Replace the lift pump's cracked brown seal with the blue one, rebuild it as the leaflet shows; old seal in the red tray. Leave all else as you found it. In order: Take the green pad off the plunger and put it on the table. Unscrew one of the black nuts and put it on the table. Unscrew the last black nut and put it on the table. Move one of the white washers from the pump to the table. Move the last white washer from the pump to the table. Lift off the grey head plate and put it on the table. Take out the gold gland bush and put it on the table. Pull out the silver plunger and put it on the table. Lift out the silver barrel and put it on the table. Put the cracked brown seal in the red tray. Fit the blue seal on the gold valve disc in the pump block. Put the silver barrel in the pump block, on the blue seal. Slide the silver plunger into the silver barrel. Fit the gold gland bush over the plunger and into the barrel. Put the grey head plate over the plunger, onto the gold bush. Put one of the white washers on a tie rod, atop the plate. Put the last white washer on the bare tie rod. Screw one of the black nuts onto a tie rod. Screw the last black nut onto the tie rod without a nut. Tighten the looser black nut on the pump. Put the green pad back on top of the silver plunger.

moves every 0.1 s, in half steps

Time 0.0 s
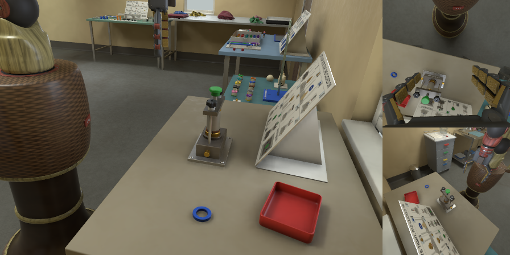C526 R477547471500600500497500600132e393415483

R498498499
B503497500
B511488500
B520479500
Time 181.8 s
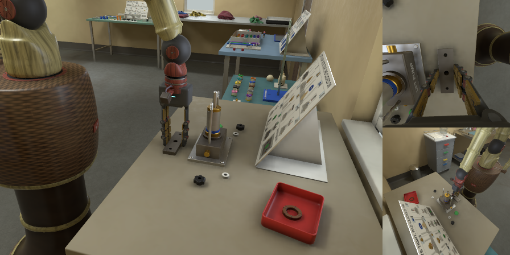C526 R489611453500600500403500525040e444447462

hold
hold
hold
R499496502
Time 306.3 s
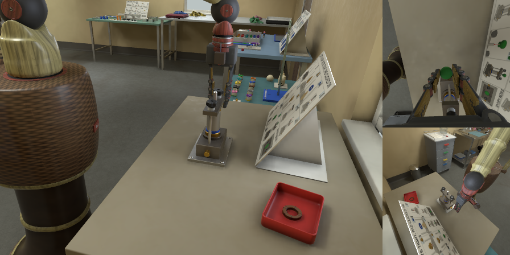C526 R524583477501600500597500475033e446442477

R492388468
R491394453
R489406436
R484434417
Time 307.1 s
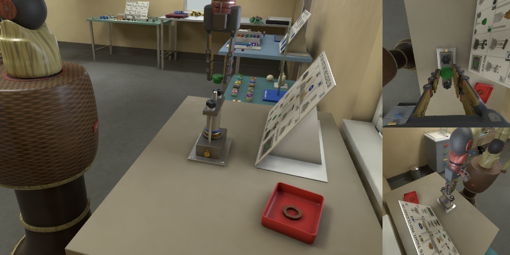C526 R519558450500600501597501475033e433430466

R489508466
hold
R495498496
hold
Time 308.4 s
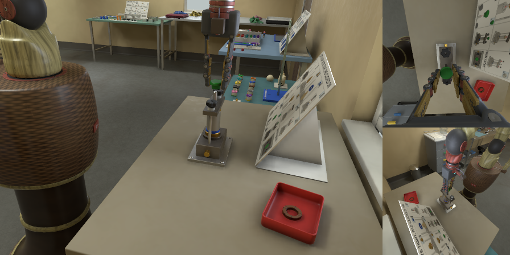C526 R518560446500600500597500475033e433431464

R498508503501500498500
R496508502
R497506500
R497506500
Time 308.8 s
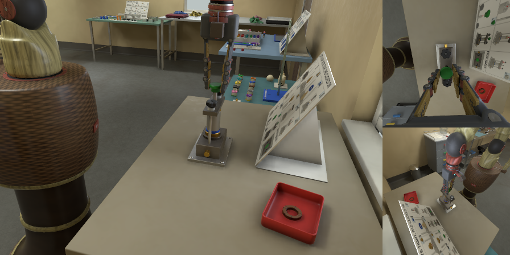C526 R518562446500600501597500475033e433431464

R500508500
R498508499
R497512500
R498510499
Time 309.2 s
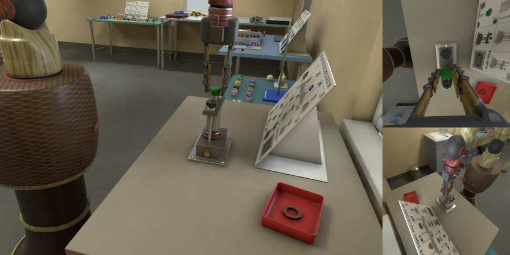C526 R518565446500600501597500475033e435432464

R497504500
R497504500
hold
hold
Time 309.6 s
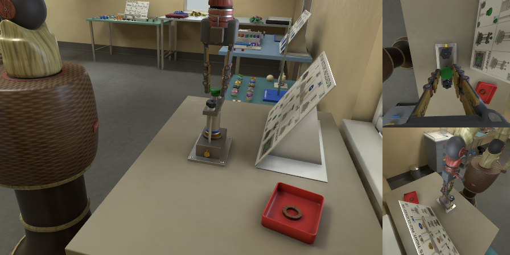C526 R518565446500600500597500475033e435433464

R499498502
R499494502
R499490502
R499488502
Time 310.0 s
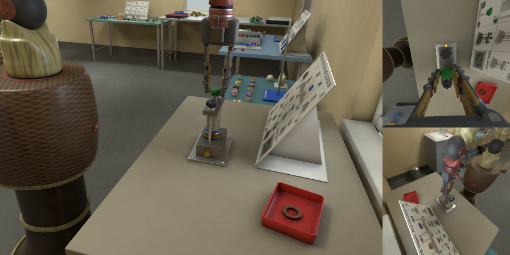C526 R518565446500600500597500475033e435433464

R498488503
hold
hold
R499494502
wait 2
R499500502
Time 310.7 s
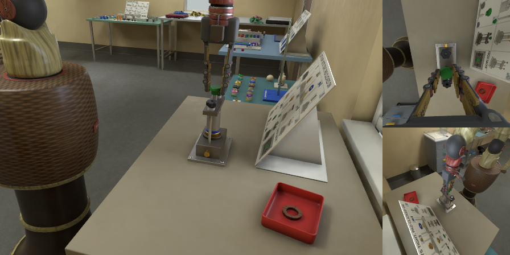C526 R518564446500600500597500475033e434432464

R499504502500500500519
R499504502
hold
hold
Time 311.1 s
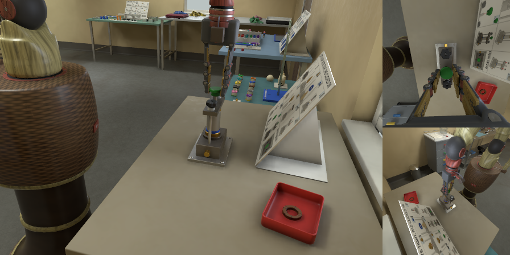C526 R518565446499600500597501475033e435433464

hold
hold
hold
hold
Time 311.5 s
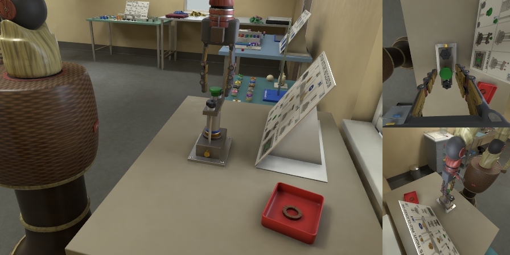C526 R518565446500600500597500475052e435433464

R497494500
R497476500
R499456502
R497440500
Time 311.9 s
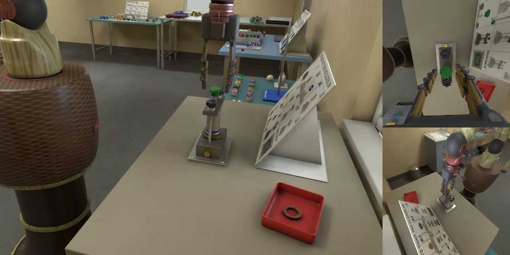C526 R518561446500600500597500475052e433431464

R492434501500500500540
R483422502500500500540
R475414503500500500540
R471418505500500500540
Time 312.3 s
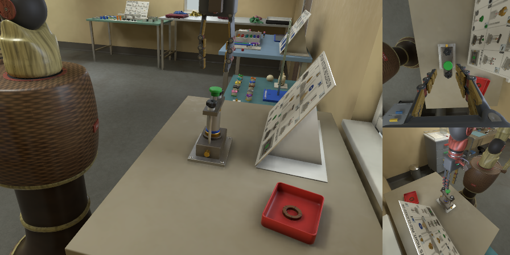C526 R516545447501600500597499475057e424425466

R469432507502500501540
R478448506502500501540
R488464503500500503538
R494482501
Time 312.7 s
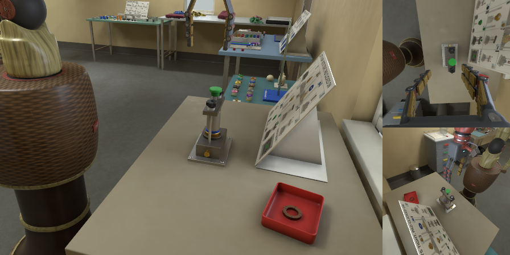C526 R511534448500600500597500475090e417421468

hold
hold
R496496499
hold
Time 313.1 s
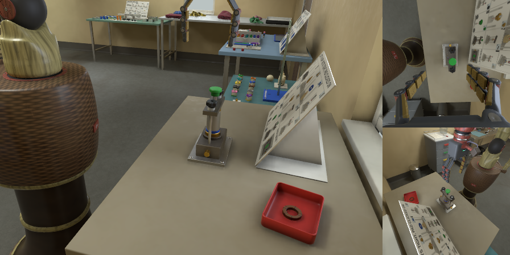C526 R511534448499600500597501475111e417421468

hold
hold
R497498500
hold
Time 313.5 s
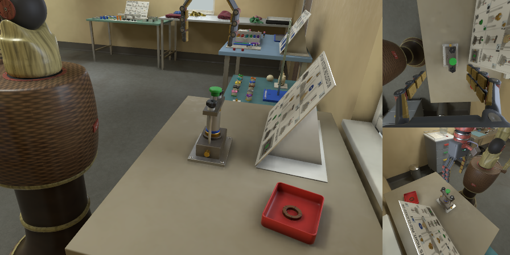C526 R511534448499600500597501475111e417421468

hold
hold
hold
hold
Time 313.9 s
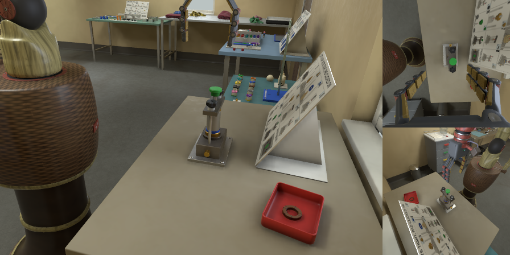C526 R511534448499600500597501475111e417421468

done
